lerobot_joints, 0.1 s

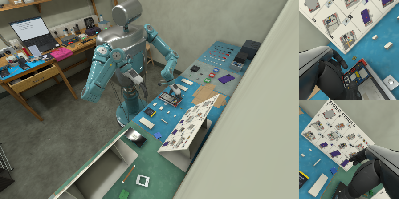R joints 64 53 -20 129 63 -114 46, 448 -288 298, 0 0 -100, 100 0 0, 96, tips 15 -12 123, 21 106 124, 4 106 125. L joints 63 11 -71 90 21 -86 68, 544 3 43, -1 0 -100, -100 1 1, 22, tips 17 -22 107, 16 -75 107, 7 -43 75. Torso joints 280. Base. Camera 877 -686 846, -45 51 -73, 77 64 -2
{"right_j1.pos": 64.4, "right_j2.pos": 52.6, "right_j3.pos": -19.7, "right_j4.pos": 129.4, "right_j5.pos": 63.3, "right_j6.pos": -113.9, "right_j7.pos": 46.4, "right_grip.pos": 100, "right_thumb_x.pos": 15.0, "right_thumb_y.pos": -11.9, "right_thumb_z.pos": 123.1, "right_index_x.pos": 21.2, "right_index_y.pos": 105.6, "right_index_z.pos": 124.2, "right_middle_x.pos": 4.0, "right_middle_y.pos": 106.2, "right_middle_z.pos": 125.3, "left_j1.pos": 63.1, "left_j2.pos": 11.0, "left_j3.pos": -71.0, "left_j4.pos": 89.7, "left_j5.pos": 20.8, "left_j6.pos": -85.5, "left_j7.pos": 68.2, "left_grip.pos": 23, "left_thumb_x.pos": 16.8, "left_thumb_y.pos": -22.0, "left_thumb_z.pos": 106.7, "left_index_x.pos": 16.3, "left_index_y.pos": -75.2, "left_index_z.pos": 107.5, "left_middle_x.pos": 6.5, "left_middle_y.pos": -43.4, "left_middle_z.pos": 74.6, "t1.pos": 280.1, "forward.pos": 0.0, "left.pos": 0.0, "turn_left.pos": 0.0}

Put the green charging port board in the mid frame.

{"right_j1.pos": 64.6, "right_j2.pos": 52.5, "right_j3.pos": -19.7, "right_j4.pos": 129.4, "right_j5.pos": 63.3, "right_j6.pos": -114.0, "right_j7.pos": 46.4, "right_grip.pos": 100, "right_thumb_x.pos": 15.0, "right_thumb_y.pos": -11.9, "right_thumb_z.pos": 123.1, "right_index_x.pos": 21.2, "right_index_y.pos": 105.6, "right_index_z.pos": 124.3, "right_middle_x.pos": 4.0, "right_middle_y.pos": 106.1, "right_middle_z.pos": 125.3, "left_j1.pos": 64.0, "left_j2.pos": 12.7, "left_j3.pos": -71.6, "left_j4.pos": 93.1, "left_j5.pos": 21.5, "left_j6.pos": -87.3, "left_j7.pos": 69.1, "left_grip.pos": 20, "left_thumb_x.pos": 16.8, "left_thumb_y.pos": -22.7, "left_thumb_z.pos": 106.2, "left_index_x.pos": 16.4, "left_index_y.pos": -71.4, "left_index_z.pos": 107.7, "left_middle_x.pos": 6.5, "left_middle_y.pos": -43.4, "left_middle_z.pos": 74.7, "t1.pos": 279.8, "forward.pos": 0.0, "left.pos": -0.2, "turn_left.pos": 0.0}
